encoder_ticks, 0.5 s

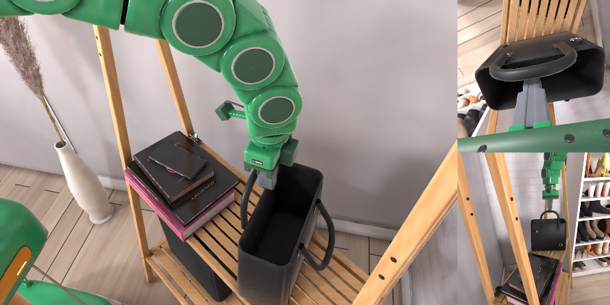R joints -16 13 -8 18 14 22 32, 655 285 298, 1 1 -100, 20 98 1, 0. Camera 712 -117 835, -20 63 -75, 97 25 -5
1865,2196,1957,2258,2204,2298,2416,0

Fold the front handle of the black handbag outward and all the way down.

1810,2171,1933,2309,2284,2260,2409,0
